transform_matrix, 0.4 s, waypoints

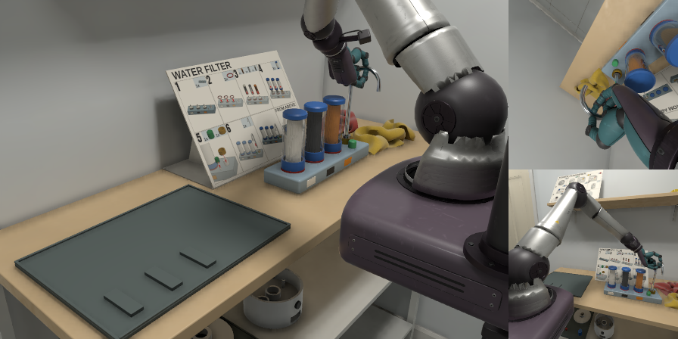R 447 -475 250, -6 -100 -7, -5 8 -100, 0, tips 18 35 106, 19 54 109, 6 45 62, -10 43 56, -22 42 51. Base. Camera -124 648 484, 60 -70 -39, -76 -65 0
matrix: -0.997 -0.049 -0.058 0.447 0.054 0.077 -0.996 -0.475 0.053 -0.996 -0.074 0.250; gripper: 0.000; thumb: 0.018 0.035 0.106; index: 0.019 0.054 0.109; middle: 0.006 0.045 0.062; ring: -0.010 0.043 0.056; little: -0.022 0.042 0.051
base: 0.000 0.000 0.000

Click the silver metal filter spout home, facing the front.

matrix: -0.997 -0.048 -0.058 0.447 0.054 0.078 -0.995 -0.475 0.052 -0.996 -0.075 0.245; thumb: 0.018 0.050 0.096; index: 0.023 0.035 0.094; middle: 0.006 0.045 0.063
